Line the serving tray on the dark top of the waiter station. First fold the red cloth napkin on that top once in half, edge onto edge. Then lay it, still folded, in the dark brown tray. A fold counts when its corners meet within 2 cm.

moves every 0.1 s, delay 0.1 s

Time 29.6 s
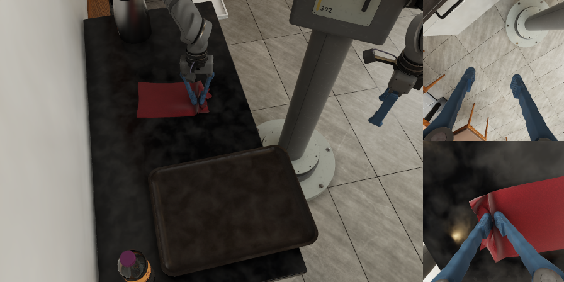C558 R486744439499598479400499500003e457669529 L610697395499600500552500586072e693645394

hold
R493480500500499503500
R486457499499498506500
R481438496499498509500
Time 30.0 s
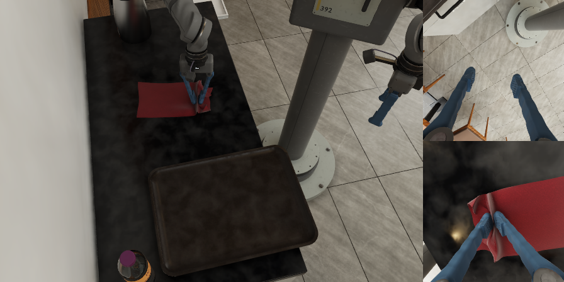C558 R485738438497598478400497499003e457668530 L610697395499600500552500586072e693645394

R480432494499497510500
R480432490500497511500
R481432486500496512500
R482434479499497512500
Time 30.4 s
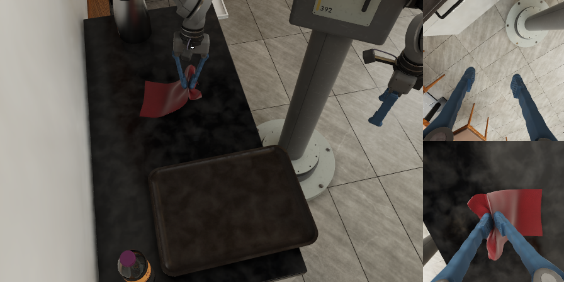C558 R478715436486596477401485495003e457664528 L610697395499600500552500586072e693645394

R482437472499496513500e500477465
R483442463499496513500
R484448455499496514500
R485456447499497514500
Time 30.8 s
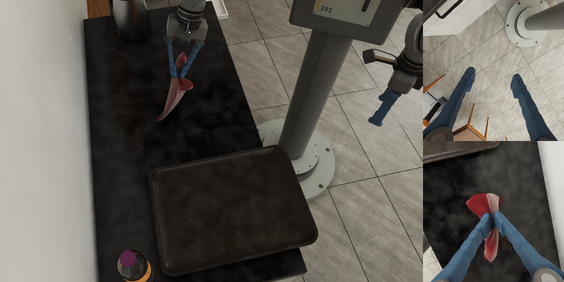C558 R471693422472592474406469491003e457656514 L610697395500600500552500586072e692645394

R487463441498496514500
R488472436498496513500
R490479433498497512500
R491486430498497511500
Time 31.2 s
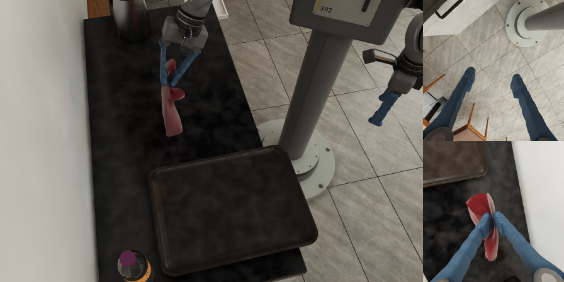C558 R468684403461588473411457488003e461648495 L610697395500600500552500586072e692645394

R491490429498497510500e523484446
R492495429498497509500e526485448
R493498428498497509500e530485449
R494501428498497508500e533492448
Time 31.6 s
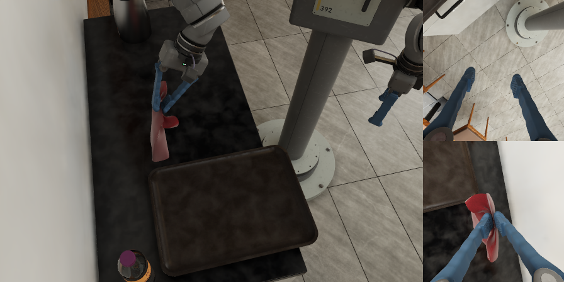C558 R465681376452583471417447485003e470643476 L610697395500600500552500586072e692645394

R494504429498497508500e536498447
R494506432498497507500e539500450
R495507436498497506500e541504452
R496507441498498506500
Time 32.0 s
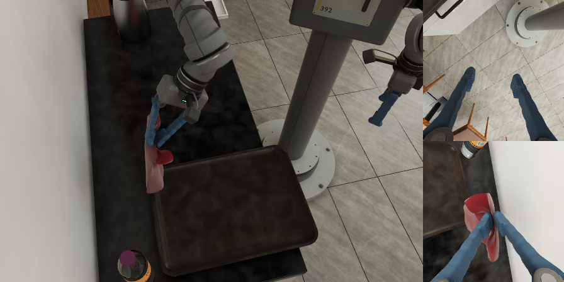C558 R463682356448579469421441484003e484641458 L610697395500600500552500586072e692645394

R496507446498498505500
R496507450498498505500
R496508457498498504500
R498507471
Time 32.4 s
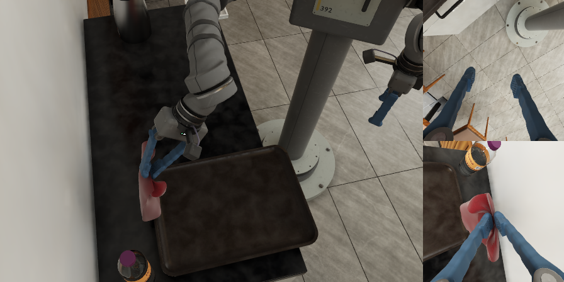C558 R462684338445577467424438483003e502646442 L610697395500600500552500586072e692645394

R499504485
hold
hold
hold
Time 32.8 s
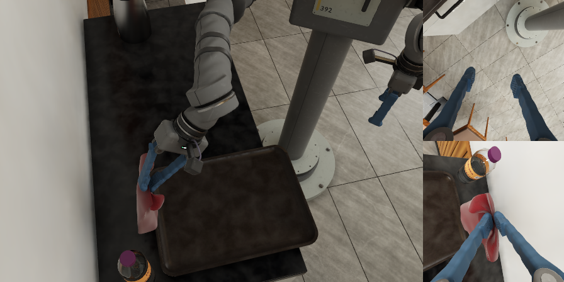C558 R462685335444575466425436483003e506648439 L610697395499600500552500586072e693645394

hold
hold
hold
hold
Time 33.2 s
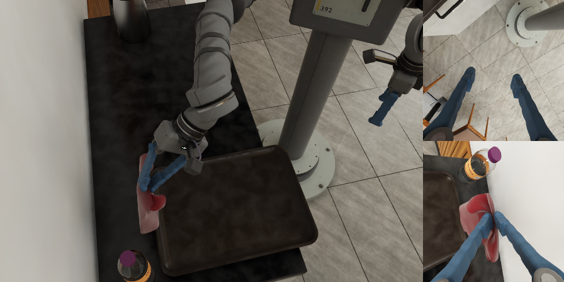C558 R462685335444575466425436483003e506648439 L610697395499600500552500586072e693645394

hold
hold
hold
hold
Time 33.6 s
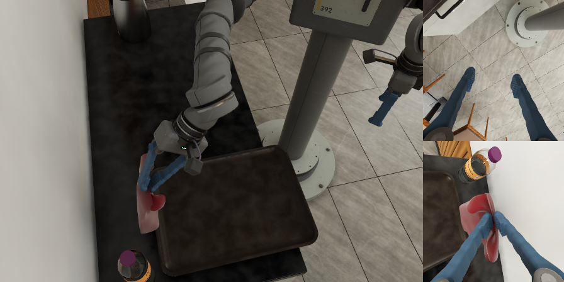C558 R462685335444575466425436483003e506648439 L610697395499600500552500586072e693645394

hold
hold
hold
hold
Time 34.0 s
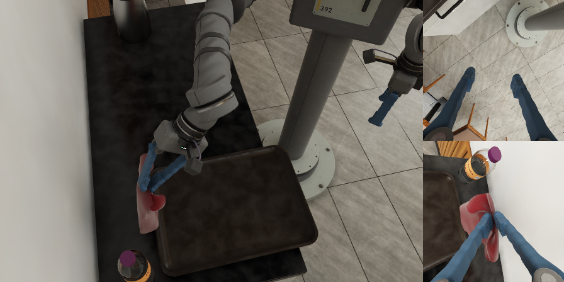C558 R462685335444575466425436483003e506648439 L610697395499600500552500586072e693645394

hold
hold
hold
hold
